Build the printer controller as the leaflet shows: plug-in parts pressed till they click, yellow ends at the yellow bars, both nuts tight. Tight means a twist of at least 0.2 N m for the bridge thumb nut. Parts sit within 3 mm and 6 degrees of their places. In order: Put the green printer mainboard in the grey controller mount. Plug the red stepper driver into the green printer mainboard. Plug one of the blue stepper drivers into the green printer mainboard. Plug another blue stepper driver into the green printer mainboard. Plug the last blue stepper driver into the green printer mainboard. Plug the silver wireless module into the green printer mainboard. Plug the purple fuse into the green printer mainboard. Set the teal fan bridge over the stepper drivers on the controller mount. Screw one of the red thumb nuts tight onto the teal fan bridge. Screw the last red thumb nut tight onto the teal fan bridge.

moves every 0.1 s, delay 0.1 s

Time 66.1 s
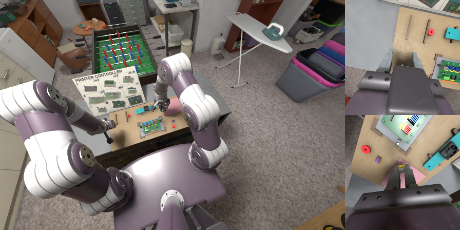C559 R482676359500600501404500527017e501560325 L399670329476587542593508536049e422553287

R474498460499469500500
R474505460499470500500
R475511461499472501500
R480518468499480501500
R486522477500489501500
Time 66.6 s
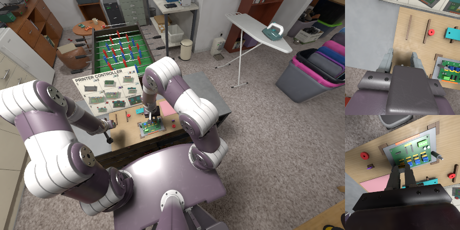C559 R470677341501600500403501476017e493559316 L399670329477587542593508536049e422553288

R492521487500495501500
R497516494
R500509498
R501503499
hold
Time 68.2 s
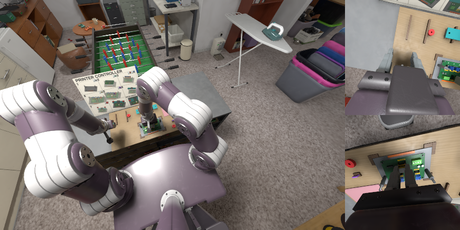C559 R465687334500600500406500467017e486566316 L399670329477587543593508536049e422553288

R501503499
R501504500
R501505500
R501507499
R501509499
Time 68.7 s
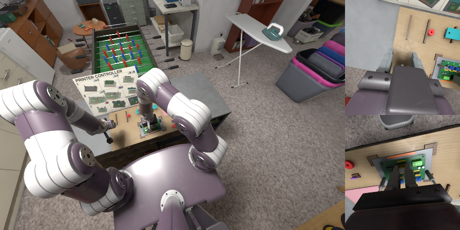C559 R465689334500600500406500467017e486568317 L399670329477587543593508536049e422553288

R502508499
hold
hold
R501502499
R501498499
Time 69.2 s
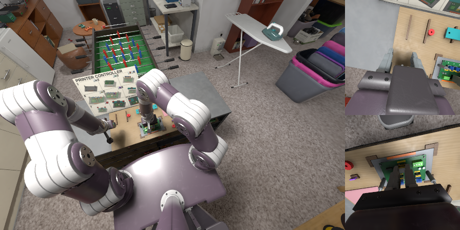C559 R465690334500600500406500467017e485568317 L399670329477587543593508536049e422553288

R501497499
hold
R501497499
hold
hold
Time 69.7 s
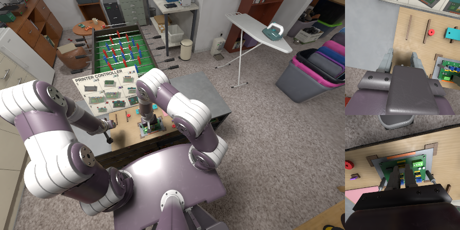C559 R465689334500600500406500466017e486568316 L399670329477587543593508536049e422553288

hold
R501501499
R501502499
hold
R501500499500500500515
R501500499500500500509
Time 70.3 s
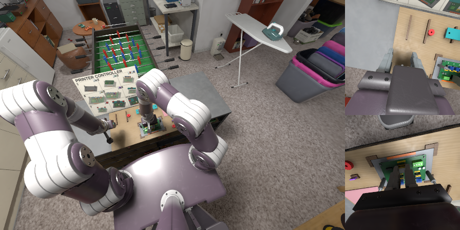C559 R465690334500600500406500466017e486568316 L399670329477587543593508536049e422553288

hold
hold
hold
hold
R502491500
R505483502500500500510
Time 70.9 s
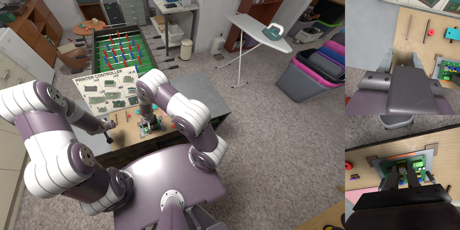C559 R465690334500600500406500466026e486568316 L399670329477587543593508536049e422553288

R518483508
R532488515500500500515
R541493520
R545496522500500499504
R546499523
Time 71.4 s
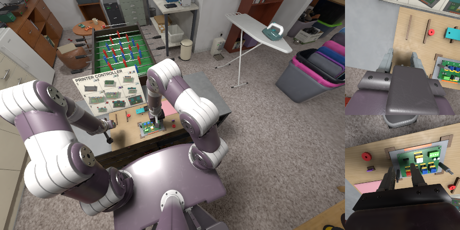C559 R479683341499600500406499466047e495562320 L399670329477587543593508536049e422553288

R546501523
R543504520
R537506517
R526508512501500499500
R514510506
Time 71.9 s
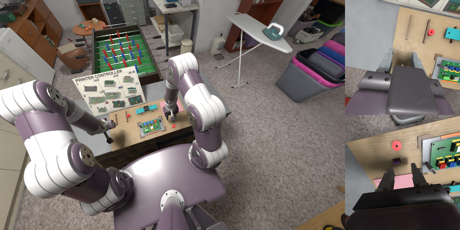C559 R501685352499600499406499466047e511563330 L399670329477587543593508536049e421553287

R506507502
R503503500
hold
hold
R500499500
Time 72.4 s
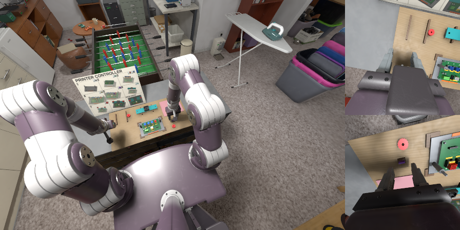C559 R503688353500600500406500466047e511565332 L399670329477587543593508536049e422553288

R500499500
hold
hold
R502504496500500500487
R504509493500500500483
R503513493
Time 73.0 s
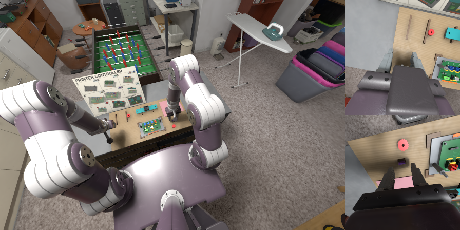C559 R503689352500600500406500466031e511565332 L399670329477587543593508536049e422553288

R502514496
R501511498
R501507499
hold
hold
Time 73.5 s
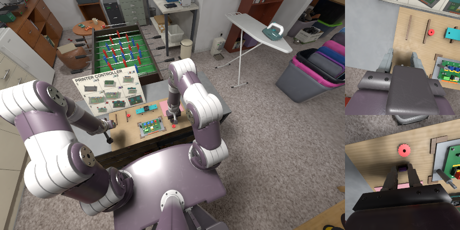C559 R503695351500600500406500466030e510570334 L399670329477587542593508536049e422553287

R500499499500500500471
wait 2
R501500499
R501499499
R501496499
R501493499
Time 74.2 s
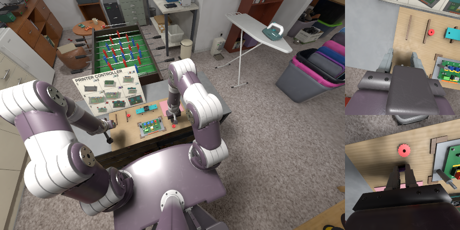C559 R503695351500600500406500466018e510570334 L399670329477587543593508536049e422553288

R500490499
R500488499
R501488499
R501491499
hold
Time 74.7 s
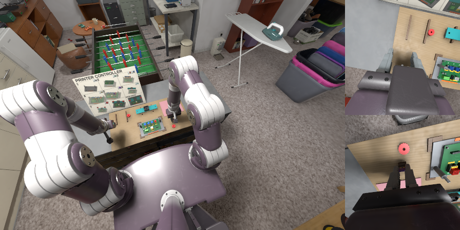C559 R503690351500600500406500466018e511566332 L399670329477587543593508536049e422553288

hold
R500499500
hold
R500498499
R496494496
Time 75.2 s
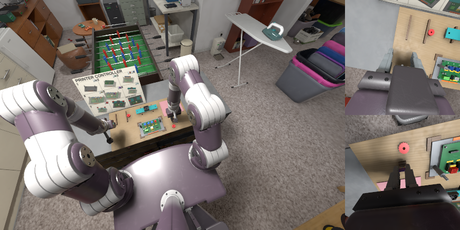C559 R503689351500600500406500466018e511565332 L399670329477587542593508536049e422553287

R490489493
R479488488
R468490483
R460493480
R457496478
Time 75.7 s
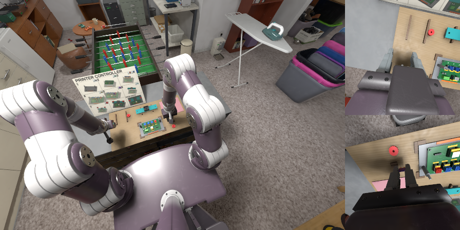C559 R495685346501600500406501467018e505562326 L399670329476587542593508536049e422553288

R459500479
R465504481
R477508487
R489510493
R496507497
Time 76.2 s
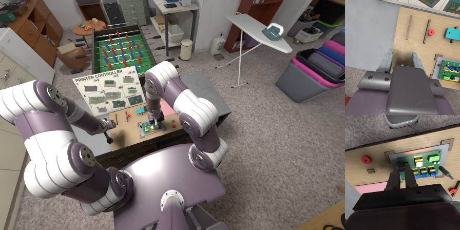C559 R476686337501600500406501466018e493564319 L399670329477587542593508536049e422553288

R499503498500501501500
hold
hold
hold
hold
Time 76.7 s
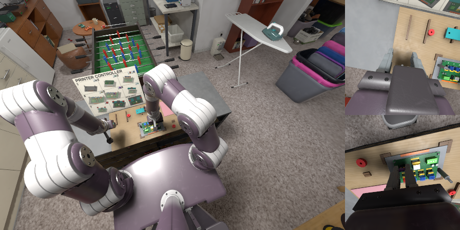C559 R474688337500600500406500467018e491565319 L399670329477587543593508536049e422553288

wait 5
R501501499
R501502499500499500500
R501503499
R501503499
R501504499
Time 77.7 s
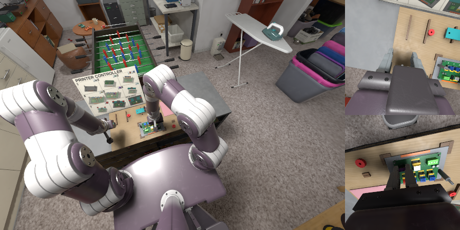C559 R474689336500600500406500466018e491566319 L399670329477587543593508536049e422553288

R501505499
R501507499
R501509499
hold
hold
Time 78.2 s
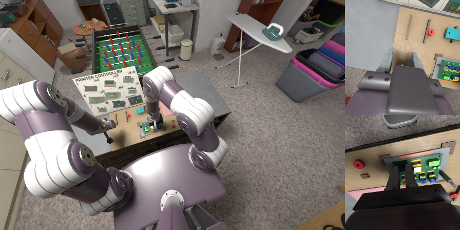C559 R474691337500600500406500466018e490568320 L399670329477587543593508536049e422553288

hold
R501501499
R501498499
R501497499
R501497499
hold
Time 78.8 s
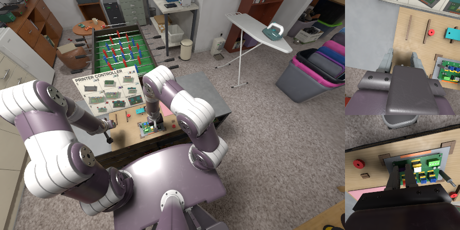C559 R474690336500600500406500466018e490568319 L399670329477587542593508536049e422553287

hold
hold
R501500499
R501502499
hold
R501500499500500500515
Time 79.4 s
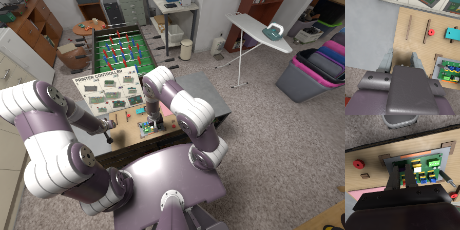C559 R474691336500600500406500466018e490568320 L399670329477587543593508536049e422553288

R501500499500500500508
hold
R501499500
hold
hold
R501490499500499501500 L507501506500500500505
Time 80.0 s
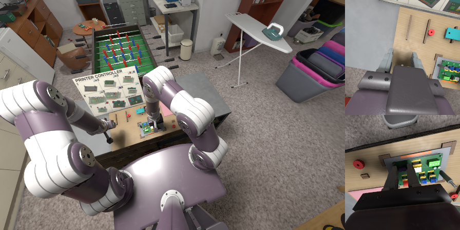C559 R474691336500600500406500466026e490568320 L399670329477587543593508536049e422553288

R502480500501496501508 L514503513501500499509
R508476506504482502500 L523503522
R516476512507468504505 L529503528501501499504
R524478517510460503500e524478502 L534503534501501499500e511504509
R529480522513457501504 L536503536502501498503
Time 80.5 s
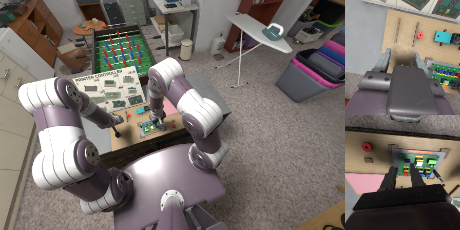C559 R480680341493599508428501431040e499557318 L411672342479587544594505535062e430556295

R530482524514458499500 L536504536
R531484525514459496505 L534504535501500499503
R533485527516460493500 L534504535501500498500
R536485528518459490500 L536504536502501498500
R538485528519460487500 L536506536
